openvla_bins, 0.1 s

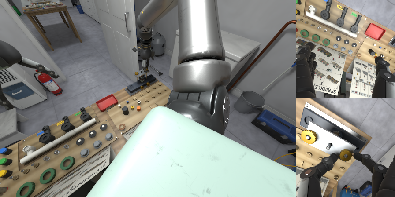R -14 -226 781, 0 62 79, 30 -75 59, 34, tips 0 -27 145, 23 102 129, 0 25 146, -23 102 129. L -388 -38 357, 0 62 79, 54 -66 52, 126, tips 0 76 145, 23 -74 147, 0 -74 147, -23 -74 147. Camera 621, 0 -62 -79

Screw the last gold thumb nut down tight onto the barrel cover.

127 129 129 128 128 128 69 128 128 128 128 128 128 128 128 128 128 128 128 128 128 128 128 128 128 255 128 128 128 128 128 128 128 128 128 128 128 128
